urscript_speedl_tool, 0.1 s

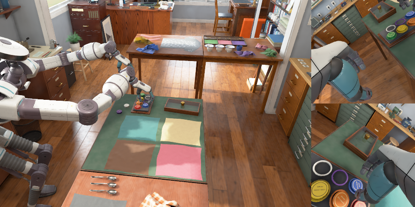R -79 971 1526, 0 100 0, 99 0 -15, 43, tips 21 26 154, 30 90 155, 6 90 154. L -260 925 1879, 0 100 1, -99 0 15, 55, tips 22 -20 154, 30 -96 155, 6 -96 154. Base. Camera 1849, 0 55 84, 100 0 0

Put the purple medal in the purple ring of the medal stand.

speedl(in_tool([-0.081, -0.001, -0.067, 0.00, 0.00, 0.00]), a=5) # right
rq_move(162) # right
set_thumb([0.000, 0.000, 0.000]) # right
set_index([0.000, 0.000, 0.000]) # right
set_middle([0.000, 0.000, 0.000]) # right
speedl(in_tool([0.106, -0.019, 0.006, 0.02, 0.04, 0.00]), a=5) # left
rq_move(135) # left
set_thumb([0.000, 0.000, 0.000]) # left
set_index([0.000, 0.000, 0.000]) # left
set_middle([0.000, 0.000, 0.000]) # left
set_base([0.000, 0.000, 0.00])
